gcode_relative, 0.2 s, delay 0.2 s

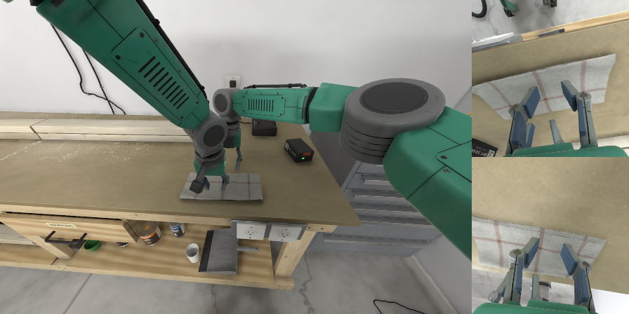R 553 59 925, -16 0 -99, 2 -100 0, 38. L 458 94 924, 18 1 -98, -3 100 0, 38. Base. Camera 131 7 1281, 80 6 -60, 7 -100 0

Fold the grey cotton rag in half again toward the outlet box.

T1 G91 G1 X-0.6 Y1.7 Z-0.5
T2 G91 G1 X-1.2 Y-1.5 Z-0.1
